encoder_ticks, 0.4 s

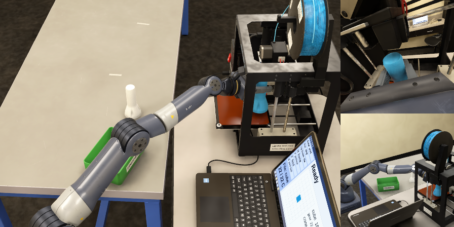R joints 50 64 18 -41 31 -138, 556 -698 201, 33 -91 -26, -94 -34 0, 38. Torso joints 432. Camera -753 -400 1260, 74 3 -67, 1 -100 -3
2612,2773,2251,1581,2400,481,38,432

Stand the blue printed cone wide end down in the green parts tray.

2594,2686,2415,1459,2359,619,30,432
